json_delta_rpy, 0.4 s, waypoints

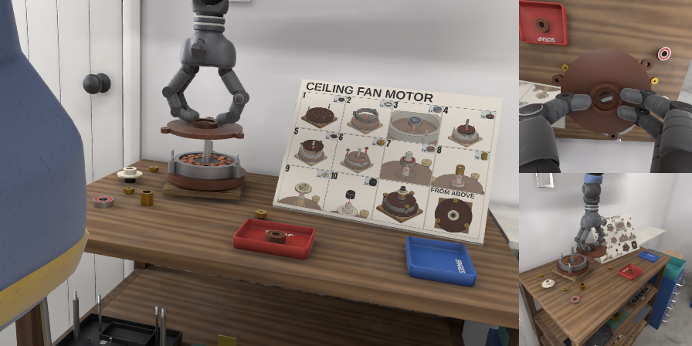R 739 -47 177, 0 0 -100, -5 100 0, 42, tips 0 -34 159, 15 32 160, -15 30 161. Base. Camera -189 -428 350, 93 26 -26, 29 -96 7

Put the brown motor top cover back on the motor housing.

{"arm": {"position": {"x": 79.2, "y": 28.3, "z": 20.8}, "rotation": {"roll": 0.4, "pitch": 0.6, "yaw": 0.1}, "grip": 0.18, "thumb": {"thumb_x": 0.0, "thumb_y": 11.7, "thumb_z": -5.3}, "index": {"index_x": 0.0, "index_y": -8.7, "index_z": -3.8}, "middle": {"middle_x": 0.0, "middle_y": -11.8, "middle_z": -4.5}}, "base": {"forward": 0.0, "left": 0.6, "turn_left": 0.0}}
